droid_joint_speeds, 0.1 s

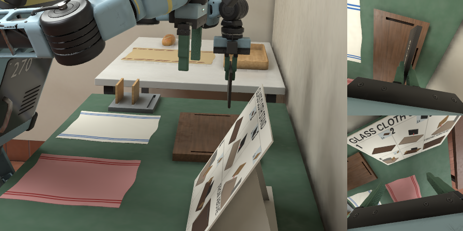R joints 115 20 -67 79 89 -115 59, 536 -117 343, 0 0 -100, 0 -100 0, 110. L joints 102 58 -76 78 85 -96 -62, 547 447 188, 0 -1 -100, 99 16 0, 8. Torso joints 453. Base. Camera 785 -1304 579, -22 93 -29, 97 24 3

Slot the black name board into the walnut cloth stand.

[0.00, -0.01, 0.00, -0.01, 0.00, 0.00, 0.00, 0.00, 0.05, -0.72, -0.06, -0.86, -0.12, 0.08, -0.14, 1.00, 0.000, 0.000, 0.000, 0.00]
